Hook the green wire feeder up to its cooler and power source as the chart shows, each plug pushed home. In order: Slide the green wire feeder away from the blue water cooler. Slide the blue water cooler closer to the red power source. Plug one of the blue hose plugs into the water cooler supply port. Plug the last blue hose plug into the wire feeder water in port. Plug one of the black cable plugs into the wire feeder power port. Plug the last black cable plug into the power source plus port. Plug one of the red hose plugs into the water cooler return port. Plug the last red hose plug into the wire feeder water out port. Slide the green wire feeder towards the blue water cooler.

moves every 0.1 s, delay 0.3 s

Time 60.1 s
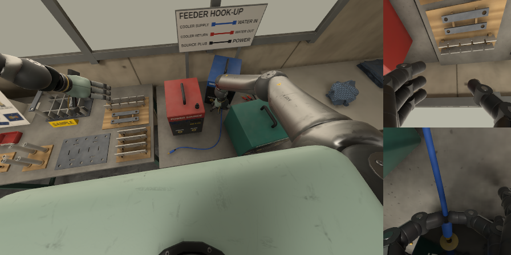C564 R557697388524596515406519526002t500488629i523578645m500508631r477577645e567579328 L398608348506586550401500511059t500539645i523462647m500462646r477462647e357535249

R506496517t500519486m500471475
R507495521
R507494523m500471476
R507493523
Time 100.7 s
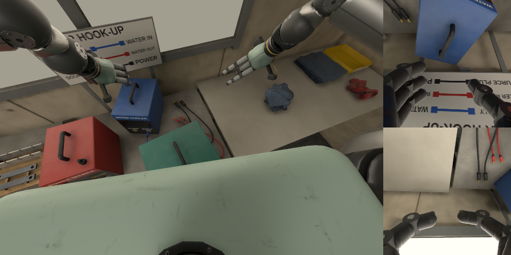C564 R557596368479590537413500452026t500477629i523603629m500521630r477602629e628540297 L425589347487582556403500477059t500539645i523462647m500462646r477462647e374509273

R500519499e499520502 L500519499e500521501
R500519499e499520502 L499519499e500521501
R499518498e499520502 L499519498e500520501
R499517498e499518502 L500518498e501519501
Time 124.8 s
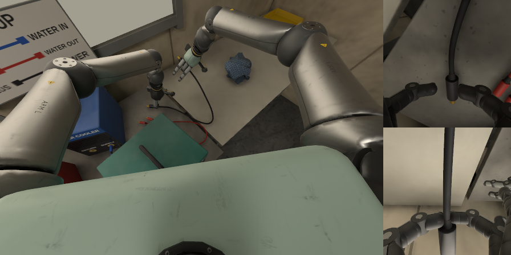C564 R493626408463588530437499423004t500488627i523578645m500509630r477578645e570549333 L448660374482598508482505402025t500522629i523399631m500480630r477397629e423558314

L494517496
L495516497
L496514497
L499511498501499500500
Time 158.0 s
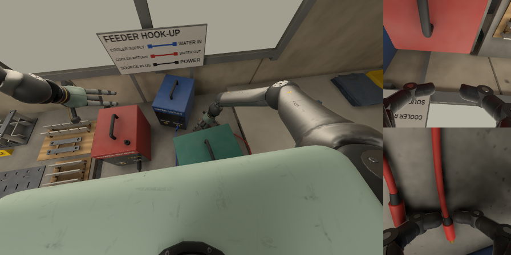C564 R525709363481598508434493426011t500485628i523602629m500514631r477602629e579584323 L390613339493587549401500486030t500525629i523397629m500477630r477398629e355544243

R501500498t500505498i500498502m500489494r500498502
R501497498t500512493i500494505m500479485r500494505
R501493498t500517488m500471476
R501486499t500516489i500494505m500474478r500494505
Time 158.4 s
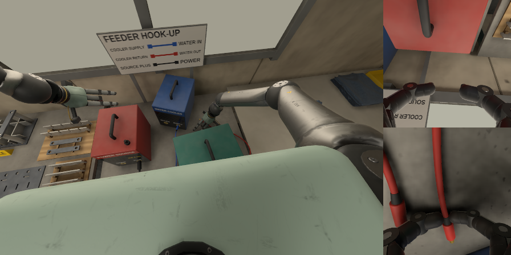C564 R525709364481598508434493426006t500487628i523602629m500510631r477602629e579584323 L390613339493587549401500486030t500525629i523397629m500477630r477398629e355544243

R501481499t500513492i500494505m500478484r500494505
R502478499t500509495i500493505m500483489r500493505
R502479499t500508497i500493505m500486492r500493505
R501487500t500508496i500493504r500494504
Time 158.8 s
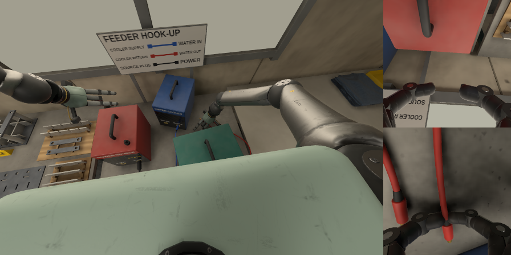C564 R525707363481598508434493426002t500488627i523597634m500508630r477597634e581583323 L390613339493587549401500486030t500525629i523397629m500477630r477398629e355544243

R500496499i500493504m500485491r500494504 L501499499
R500499499t500509495i500493504r500495503
Ri500493504
Ri500495502
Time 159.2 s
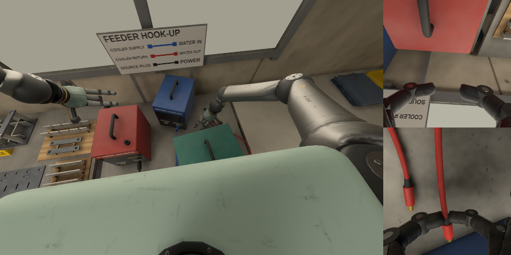C564 R526699363481598508434493426003t500488628i523590639m500508631r477590639e585578324 L390612339493587549401500486030t500525629i523397629m500477630r477398629e355544243

Ri500495502r500497501
Ri500489504r500492503
Ri500480507r500480508
Ri500480507r500480507
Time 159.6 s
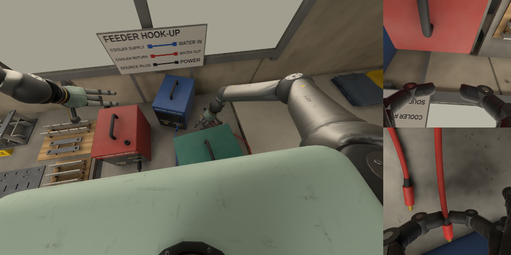C564 R526699363481598508434493426002t500488628i523581644m500508631r477584642e585578324 L390612339493587549401500486030t500525629i523397629m500477630r477398629e355544243

Ri500482505r500481506
Ri500487502r500486503
Rr500489502
Ri500493500r500491501
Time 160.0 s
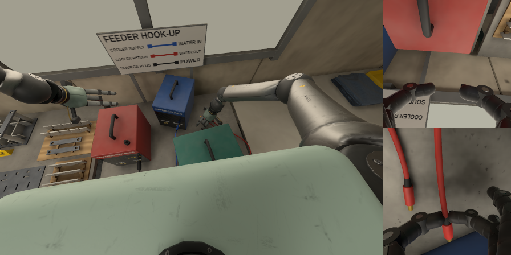C564 R526699363481598508434493426002t500488628i523563650m500508631r477566650e585578324 L390612339493587549401500486030t500525629i523397629m500477630r477398629e355544243

hold
hold
hold
R499489497499499501500e501492503
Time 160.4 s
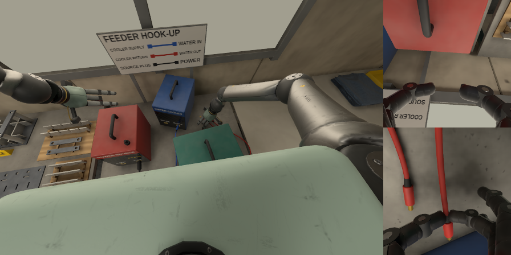C564 R526699363481598508434493426001t500490629i523551652m500509633r477553652e585578324 L390612339493587549401500486030t500525629i523397629m500477630r477398629e355544243

R496477495498499502500e506485504
R495466493498499503500e512480503
R494460490497498503500
R491458488496498503500
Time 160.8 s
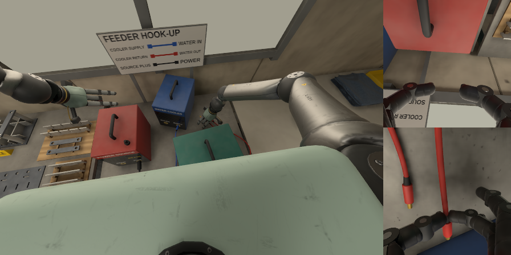C564 R525696362480598507434491425000t500490628i523550652m500508632r477551652e585577324 L390612339493587549401500486030t500525629i523397629m500477630r477398629e355544243

R488459486494498502500
R485461483491499501500
R482465480488501499500
R477471477486504497500
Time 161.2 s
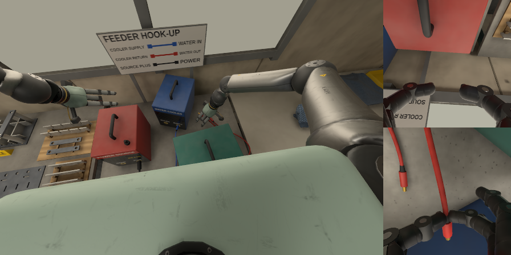C564 R521679358475597502436485424000t500490628i523550652m500508632r477551652e591567325 L390612339493587549401500486030t500525629i523397629m500477630r477398629e355544243

R474478476487507495500
R477485477491511495500
R483490480496515495500e488498504
R489493482499517495500
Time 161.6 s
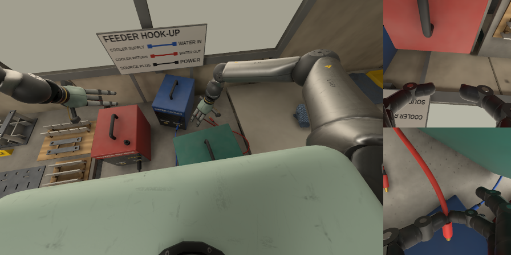C564 R512665349477596486433474430000t500490628i523550652m500508632r477551652e588561327 L390612339493587549401500486030t500525629i523397629m500477630r477398629e355544243

R491494486502517495500
R492496488503517495500
R493497490503517495500
R493498490503517495500
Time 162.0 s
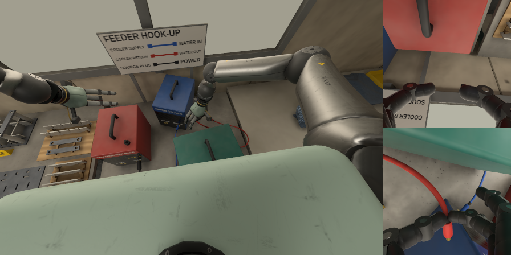C564 R505661341481597486418477448000t500490628i523550652m500508632r477551652e583561330 L390612339493587549401500486030t500525629i523397629m500477630r477398629e355544243

R493498490504516494500
R493499490504516493500
R492498490503516493500
R489498489502516492500e469496506
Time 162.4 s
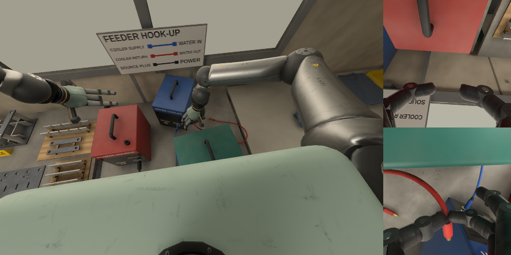C564 R502660337487599494406485470000t500490628i523550652m500508632r477551652e580562330 L390612339493587549401500486030t500525629i523397629m500477630r477398629e355544243

R485499488502515492500e458489507
R476499486502509491500e444487505
R467499485501503491500e437494500
R460501489504502497500e450502496
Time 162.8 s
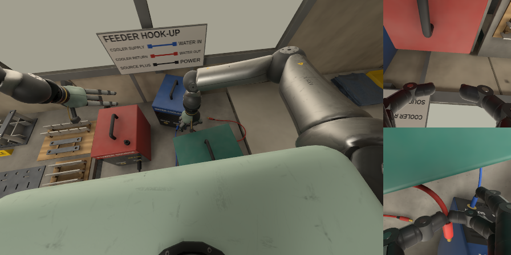C564 R497660333497600501400497493000t500490628i523550652m500508632r477551652e569562332 L390612339493587549401500486030t500525629i523397629m500477630r477398629e355544243

R459503495507503505500e469504496
R465503502509505510500
R472504505510507512500
R471508505510509512500
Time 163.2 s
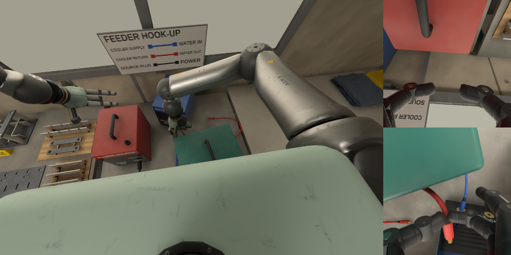C564 R482661329505600505400505500000t500490628i523550652m500508632r477551652e547560333 L390613339493587549401500486030t500525629i523397629m500477630r477398629e356544243

R467513506509510512500
R464519507506509510500
R465525508504508508500
R469531508502507507500
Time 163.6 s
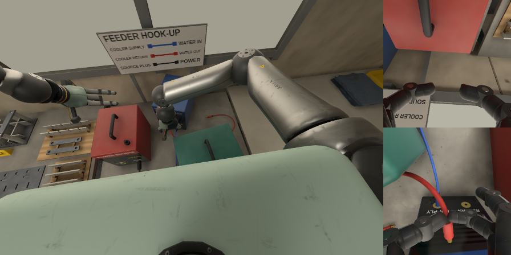C564 R467664332490598520401488511000t500490628i523550652m500508632r477551652e541563331 L390612339493587549401500486030t500525629i523397629m500477630r477398629e355544243

R476534508501505505500e480522486
R485539507501504504500e482522485
R492542505e486523484
R499538503e490522486
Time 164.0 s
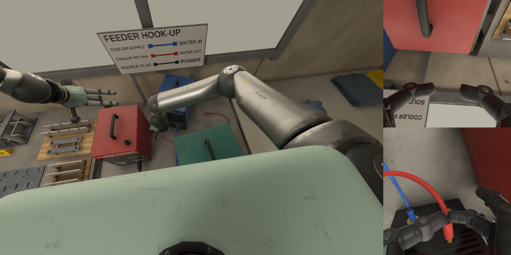C564 R453675336483595525405477522000t500490628i523550652m500508632r477551652e534573327 L391612339493587549401500486030t500525629i523397629m500477630r477398629e356544243

R501531501e493518488
R502521500e495513491
R502512500e497507494
R502505499
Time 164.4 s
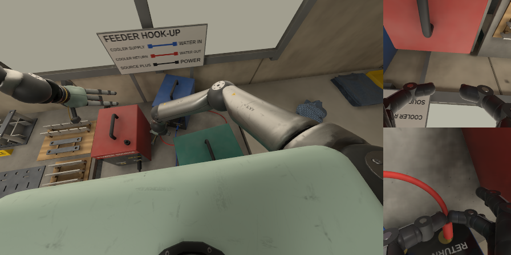C564 R449692338481595527406475524000t500490628i523550652m500508632r477551652e527582320 L391612339493587549401500486030t500525629i523397629m500477630r477398629e355544243

hold
hold
hold
R502499503
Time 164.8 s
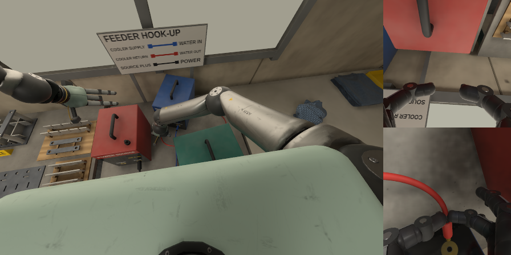C564 R449697338481594527406474524000t500490628i523550652m500508632r477551652e526586318 L391612339493587549401500486030t500525629i523397629m500477630r477398629e355544243

R504498506500499500500
R505498508500498500500
R505498509500498501500
R504498507501498501500
R503498505
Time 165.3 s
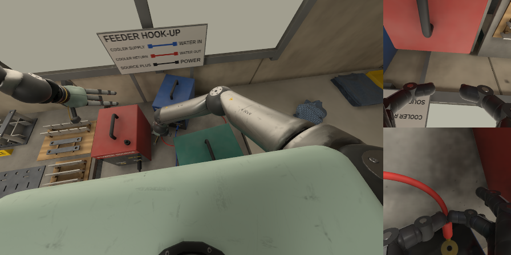C564 R450697340481595527406475523000t500490628i523550652m500508632r477551652e526585318 L391612339493587549401500486030t500525629i523397629m500477630r477398629e355544243

hold
hold
R501499499
hold
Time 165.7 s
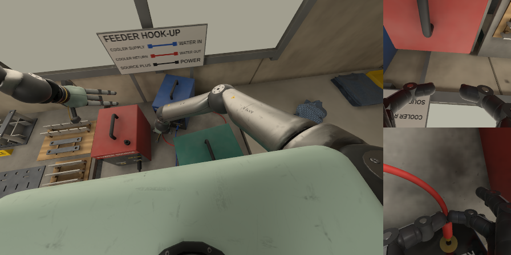C564 R451697343480594527406474521000t500490628i523550652m500508632r477551652e528585319 L391612339493587549401500486030t500525629i523397629m500477630r477398629e355544243

hold
R502499499
hold
R502499501500499500500
R502498503
R503498505500500500500
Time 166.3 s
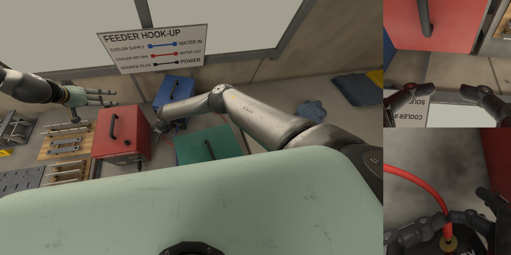C564 R451697343480594527406474521000t500490628i523550652m500508632r477551652e528585319 L391612339493587549401500486030t500525629i523397629m500477630r477398629e355544243

R503498506
R504499507
R505499509
R505499510
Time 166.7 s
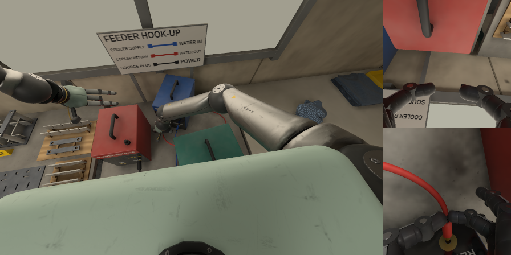C564 R451697344479594526406474520000t500490628i523550652m500508632r477551652e528584320 L391612339493587549401500486030t500525629i523397629m500477630r477398629e355544243

R505499512
R506499513
R507499515
R507498518i500494499r500495499
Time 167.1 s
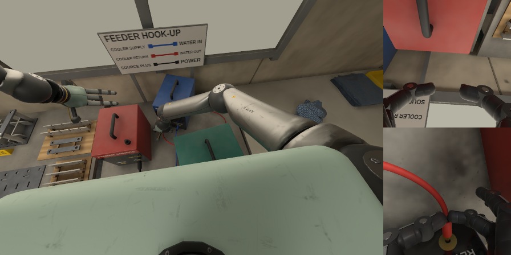C564 R452697345479594525406474520000t500490627i523550652m500508632r477551652e528584321 L391612340493587549401500486030t500525629i523397629m500477630r477398629e356544245

R508497522
R509497524i500494499r500495499
R509497525i500494498r500495499
R509496525i500494498r500494498
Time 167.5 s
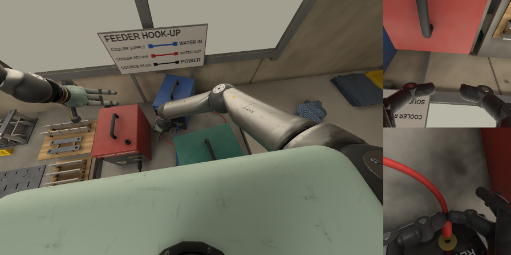C564 R452697346479595524405474519000t500490627i523549651m500508632r477550652e529585321 L391612340493587549401500486030t500525629i523397629m500477630r477398629e356544245

Ri500494498r500494498
R510497523
hold
hold
